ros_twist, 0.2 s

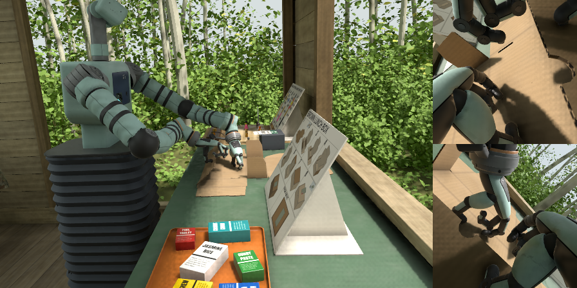R 452 -58 49, 32 0 -95, 95 -1 32, 26, tips 17 12 90, 13 66 91, 5 36 62. L 520 -16 -1, 0 1 -100, -42 91 1, 22, tips 11 -15 89, 14 -62 90, 5 -36 61. Base. Camera 556 -1359 434, -8 97 -24, 100 7 -6

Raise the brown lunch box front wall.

right_twist: {linear: {x: -0.055, y: -0.003, z: 0.039}, angular: {x: -0.03, y: 0.10, z: 0.23}}
right_gripper: {position: 0.025}
right_thumb: {thumb_x: 0.000, thumb_y: 0.000, thumb_z: 0.000}
right_index: {index_x: 0.000, index_y: 0.000, index_z: 0.000}
right_middle: {middle_x: 0.000, middle_y: 0.000, middle_z: 0.000}
left_twist: {linear: {x: 0.002, y: 0.001, z: -0.001}, angular: {x: 0.00, y: 0.00, z: 0.00}}
left_gripper: {position: 0.026}
left_thumb: {thumb_x: 0.000, thumb_y: 0.000, thumb_z: 0.000}
left_index: {index_x: 0.000, index_y: 0.000, index_z: 0.000}
left_middle: {middle_x: 0.000, middle_y: 0.000, middle_z: 0.000}
cmd_vel: {linear: {x: 0.000, y: 0.000}, angular: {z: 0.00}}
